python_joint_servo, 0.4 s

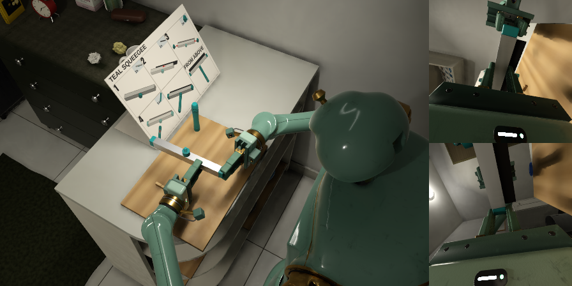R joints 15 42 -31 116 -69 48 -5, 394 -68 145, 16 99 1, 0 1 -100, 25. L joints 43 25 -51 90 140 -52 20, 472 -47 145, 0 -100 0, 0 0 -100, 25. Torso joints 299. Base. Camera 131 428 1090, 29 -49 -82, -88 -48 -2
right.servo_j([0.254, 0.741, -0.534, 2.018, -1.197, 0.844, -0.092])
right.gripper.move(0.025)
left.servo_j([0.743, 0.432, -0.890, 1.571, 2.442, -0.914, 0.356])
left.gripper.move(0.025)
torso.move(0.299)
base.move(0.000, 0.000, 0.000)

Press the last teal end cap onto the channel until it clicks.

right.servo_j([0.258, 0.735, -0.532, 2.008, -1.190, 0.862, -0.112])
right.gripper.move(0.043)
left.servo_j([0.744, 0.433, -0.887, 1.568, 2.442, -0.917, 0.352])
left.gripper.move(0.000)
